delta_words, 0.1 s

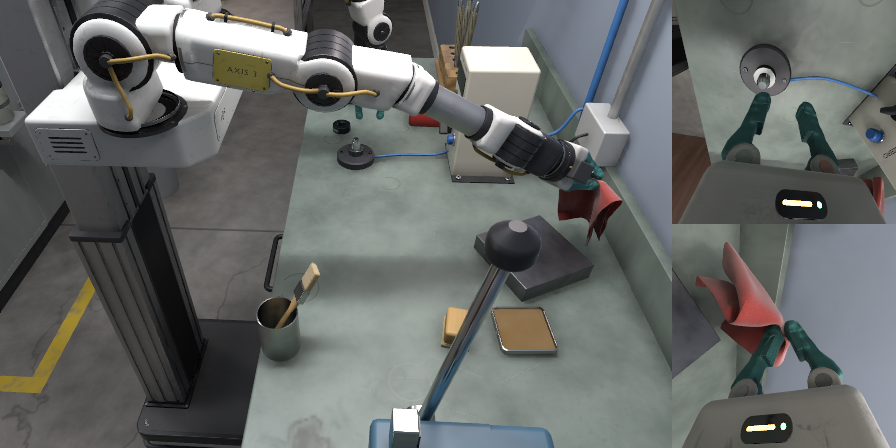R 435 532 710, 84 51 20, 40 -82 42, 2. L 70 580 1029, 1 100 0, 100 -1 -3, 30. Camera 704, -1 67 75, 100 1 0

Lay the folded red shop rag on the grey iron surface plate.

R right 1 down 2 tipaway 0 close 2 L right 0
